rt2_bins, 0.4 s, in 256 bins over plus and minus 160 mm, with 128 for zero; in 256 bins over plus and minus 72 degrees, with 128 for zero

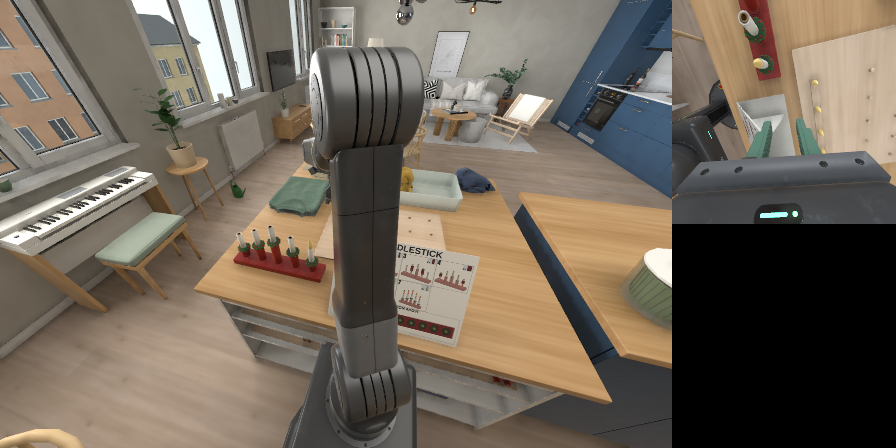R 485 162 299, 0 0 -100, 99 -10 0, 34. Base. Head 15 40. Camera -87 22 755, 74 19 -64, 25 -97 0

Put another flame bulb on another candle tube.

0 146 83 109 128 128 157 176 128 128 128 128 128
